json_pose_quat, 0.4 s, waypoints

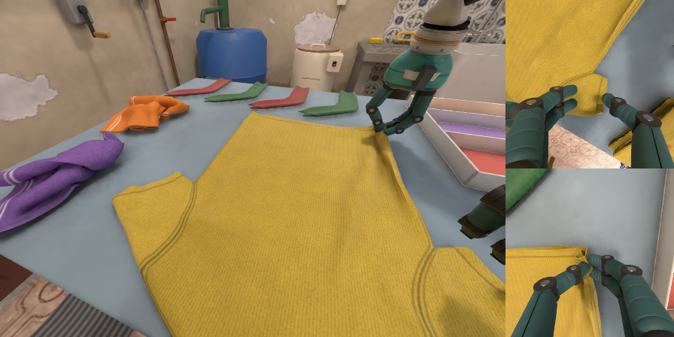R 552 -290 36, 11 -4 -99, -34 -94 0, 0, tips 0 -8 144, 12 6 145, -12 6 145. L 275 -229 86, 0 1 -100, 30 -96 -1, 36, tips 0 27 146, 12 -26 146, -12 -26 146. Base. Head 0 41. Camera 192 0 228, 75 0 -66, 0 -100 0
{"right": {"position": [0.552, -0.290, 0.036], "rotation": [0.008, 0.983, -0.173, 0.058], "gripper": 0.000, "thumb": [0.000, -0.008, 0.144], "index": [0.012, 0.006, 0.145], "middle": [-0.012, 0.006, 0.145]}, "left": {"position": [0.275, -0.229, 0.086], "rotation": [0.004, -0.989, -0.149, -0.001], "gripper": 0.036, "thumb": [0.000, 0.027, 0.146], "index": [0.012, -0.026, 0.146], "middle": [-0.012, -0.026, 0.146]}, "base": [0.000, 0.000, 0.000], "head": [-0.001, 0.719]}

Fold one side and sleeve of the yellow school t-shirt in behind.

{"right": {"position": [0.551, -0.290, 0.035], "thumb": [0.000, -0.002, 0.142], "index": [0.012, 0.002, 0.144], "middle": [-0.012, 0.001, 0.144]}, "left": {"position": [0.245, -0.267, 0.077], "rotation": [0.001, -0.994, -0.109, 0.000]}, "head": [-0.001, 0.721]}
